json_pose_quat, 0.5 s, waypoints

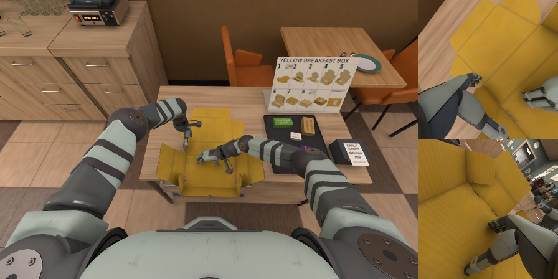R 445 2 753, 2 4 -100, 16 99 4, 81, tips 13 -10 103, 18 89 104, 3 90 106, -10 90 102. L 522 100 816, -61 -7 -79, -79 2 61, 81, tips 12 31 89, 18 -110 90, 3 -111 91, -10 -111 87. Base. Head 0 60. Camera 117 -2 1554, 50 0 -87, 0 -100 0
{"right": {"position": [0.445, 0.002, 0.753], "rotation": [0.006, 0.081, 0.997, 0.018], "gripper": 0.081, "thumb": [0.013, -0.010, 0.103], "index": [0.018, 0.089, 0.104], "middle": [0.003, 0.090, 0.106], "ring": [-0.010, 0.090, 0.102]}, "left": {"position": [0.522, 0.100, 0.816], "rotation": [0.254, 0.671, -0.667, -0.202], "gripper": 0.081, "thumb": [0.012, 0.031, 0.089], "index": [0.018, -0.110, 0.090], "middle": [0.003, -0.111, 0.091], "ring": [-0.010, -0.111, 0.087]}, "base": [0.000, 0.000, 0.000], "head": [0.000, 1.046]}

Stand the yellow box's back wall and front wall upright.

{"right": {"position": [0.444, -0.002, 0.739], "rotation": [0.001, 0.083, 0.997, 0.000], "thumb": [0.013, -0.009, 0.104], "middle": [0.001, 0.094, 0.105], "ring": [-0.011, 0.090, 0.102]}, "left": {"position": [0.524, 0.101, 0.810], "rotation": [0.256, 0.670, -0.666, -0.204], "gripper": 0.080, "ring": [-0.011, -0.111, 0.088]}}
